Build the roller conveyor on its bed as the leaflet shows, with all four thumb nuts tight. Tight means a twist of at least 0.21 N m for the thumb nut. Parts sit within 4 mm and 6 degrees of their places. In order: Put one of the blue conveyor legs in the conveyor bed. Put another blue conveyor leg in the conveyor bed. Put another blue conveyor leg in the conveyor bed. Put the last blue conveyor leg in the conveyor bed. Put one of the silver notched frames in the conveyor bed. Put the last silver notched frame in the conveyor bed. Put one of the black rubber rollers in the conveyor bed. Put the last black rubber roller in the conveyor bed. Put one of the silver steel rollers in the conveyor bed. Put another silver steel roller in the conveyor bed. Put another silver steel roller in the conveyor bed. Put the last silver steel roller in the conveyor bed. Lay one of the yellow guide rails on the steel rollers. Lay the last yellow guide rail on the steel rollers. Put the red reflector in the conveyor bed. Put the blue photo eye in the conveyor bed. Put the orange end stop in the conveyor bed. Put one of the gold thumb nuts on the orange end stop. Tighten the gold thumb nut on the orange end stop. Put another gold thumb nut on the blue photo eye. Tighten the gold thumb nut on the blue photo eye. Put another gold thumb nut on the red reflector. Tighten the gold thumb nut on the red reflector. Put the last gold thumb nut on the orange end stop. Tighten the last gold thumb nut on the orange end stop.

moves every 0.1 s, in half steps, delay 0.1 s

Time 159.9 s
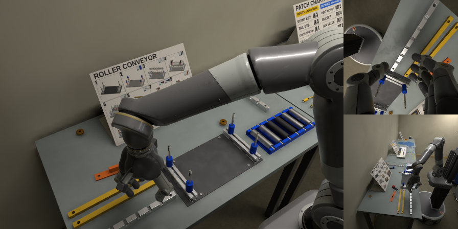C543 R477673359501600498416502554055t500458676i530536678m500536678r470536678e568566353

R470516484502534501500t500501500i500499500m500499500r500499500
R470516484500534500500t500506499i500498499m500499499r500498499
R468516483499534502500t500509499i500497500m500497500r500497500
R468516483499534502500t500501500i500501500m500501500r500501500
R470518484502532501500t500501500
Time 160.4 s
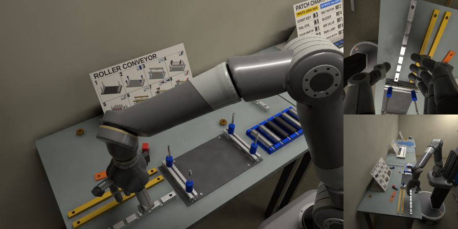C543 R468678355500600498439502579047t500463675i530533678m500533678r470533678e559570354

R482526491502520501500
R494532498
R502538501
R502536501
R500522500
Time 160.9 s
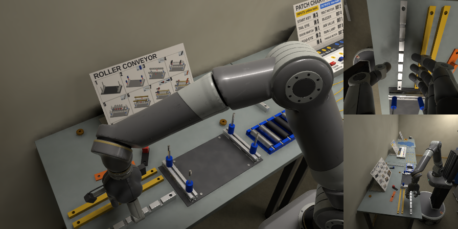C543 R466687354500600499446501584050t500462675i530535678m500535678r470535678e554572354

hold
hold
hold
hold
R500512500t500504500i500496500m500496500r500496500
R497522500502500501500
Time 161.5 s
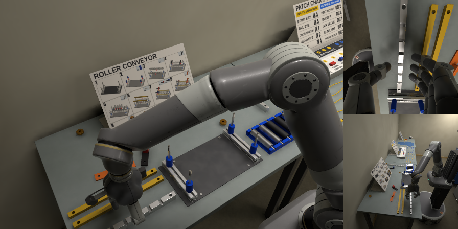C543 R466689354499600499446501584049t500463675i530535678m500535678r470534678e553573355

R497528500503500502500t500500501i500501500m500501500r500501500e491508508
R500526500503500502500t500503500i500499500m500499500r500499500
R500526500503500502500t500502500i500498500m500498500
R500526500t500503499i500498500m500498500r500498500
R500526500502500501500t500507499i500496500m500497500r500496500
